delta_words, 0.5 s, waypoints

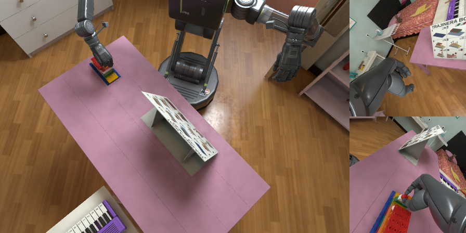R -331 1112 744, 0 100 0, 66 0 -75, 4, tips 15 33 124, 16 58 126, 6 45 63, -11 43 57, -22 42 51. L 430 814 513, 0 100 0, 8 0 100, 26, tips 15 -26 124, 21 -67 126, 4 -67 125, -12 -68 122, -28 -70 109. Base. Camera 1223, 2 93 37, 100 -3 0

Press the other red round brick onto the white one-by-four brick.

R down 4 away 1 tipaway 0 close 4t500501500i501499501m500500499r500500500l500500499 L right 0t500500500i500500500m500500500r500499500l500500500 B500500500
